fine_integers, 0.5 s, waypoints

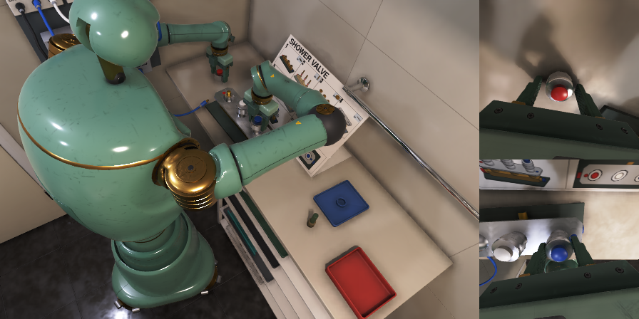R 462 -80 919, 0 0 -100, 0 -100 0, 47. L 599 264 817, 0 0 -100, 0 -100 0, 64. Base. Camera -110 -510 1762, 42 36 -84, 71 -70 6
46219,-8017,91860,31406,-38,12,4698,59938,26430,81743,-31379,3,2,6366,0,0,0

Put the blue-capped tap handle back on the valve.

46159,-8031,90988,31390,-50,-42,3699,59922,26451,81754,-31372,-1,-14,6366,-19,-8,3
